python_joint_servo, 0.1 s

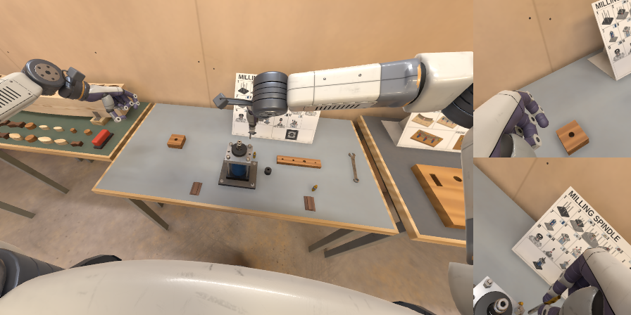R joints 106 21 -105 109 60 -71 89, 542 14 270, 5 1 -100, 99 14 5, 0, tips 16 39 125, 16 55 126, 6 45 63, -10 43 56, -22 41 51. L joints 83 77 -83 80 117 -56 -9, 570 454 258, -7 -39 -92, -99 17 0, 30, tips 16 -16 107, 16 -78 108, 6 -43 74, -10 -40 66, -22 -39 59. Torso joints 705. Camera 124 10 649, 61 8 -79, 13 -99 0
right.servo_j([1.848, 0.359, -1.832, 1.899, 1.053, -1.247, 1.551])
right.gripper.move(0.000)
right.move_thumb(0.016, 0.039, 0.125)
right.move_index(0.016, 0.055, 0.126)
right.move_middle(0.006, 0.045, 0.063)
right.move_ring(-0.010, 0.043, 0.056)
right.move_little(-0.022, 0.041, 0.051)
left.servo_j([1.442, 1.352, -1.452, 1.393, 2.035, -0.974, -0.154])
left.gripper.move(0.030)
left.move_thumb(0.016, -0.016, 0.107)
left.move_index(0.016, -0.078, 0.108)
left.move_middle(0.006, -0.043, 0.074)
left.move_ring(-0.010, -0.040, 0.066)
left.move_little(-0.022, -0.039, 0.059)
torso.move(0.705)

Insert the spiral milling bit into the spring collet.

right.servo_j([1.848, 0.234, -1.817, 1.846, 1.075, -1.356, 1.697])
right.move_thumb(0.018, 0.050, 0.121)
right.move_index(0.018, 0.044, 0.123)
right.move_little(-0.021, 0.040, 0.051)
left.servo_j([1.443, 1.352, -1.452, 1.395, 2.034, -0.974, -0.151])
left.move_thumb(0.016, -0.015, 0.107)
left.move_little(-0.021, -0.039, 0.059)
